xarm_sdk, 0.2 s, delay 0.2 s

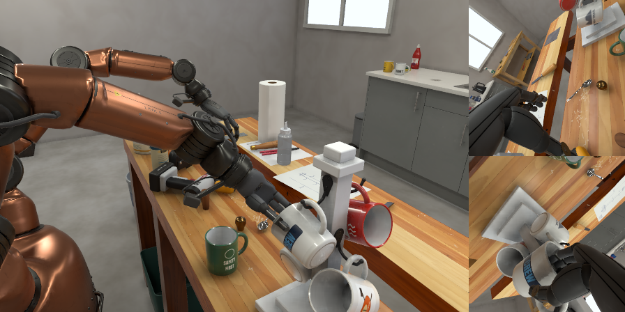R 527 -361 246, 30 -86 -40, 65 49 -58, 26, tips 12 20 105, 18 59 105, 3 59 106, -10 59 102. L 610 140 232, 0 0 -100, -76 64 0, 81, tips 13 10 103, 18 -89 104, 3 -89 105, -11 -90 102. Camera 230 -792 597, 39 84 -39, 91 -42 -1
right.set_servo_cartesian([527.0, -361.1, 245.6, -124.9, 45.1, 172.7])
right.set_gripper_position(279)
right.move_thumb(12.0, 20.0, 104.9)
right.move_index(17.6, 58.9, 105.5)
right.move_middle(3.4, 59.3, 105.5)
right.move_ring(-10.4, 59.1, 102.3)
left.set_servo_cartesian([609.9, 140.2, 232.2, -179.8, 0.0, -130.2])
left.set_gripper_position(850)
left.move_thumb(12.6, 10.3, 103.3)
left.move_index(17.7, -89.0, 104.3)
left.move_middle(3.4, -89.5, 105.3)
left.move_ring(-10.5, -90.1, 102.1)

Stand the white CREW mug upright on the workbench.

right.set_servo_cartesian([528.2, -368.4, 243.4, -124.9, 45.1, 172.8])
right.set_gripper_position(262)
right.move_thumb(12.6, 23.3, 104.9)
right.move_index(17.6, 55.9, 105.5)
right.move_middle(3.4, 56.2, 105.5)
right.move_ring(-10.4, 56.6, 102.3)
left.set_servo_cartesian([610.0, 140.0, 232.2, -179.8, 0.0, -130.2])
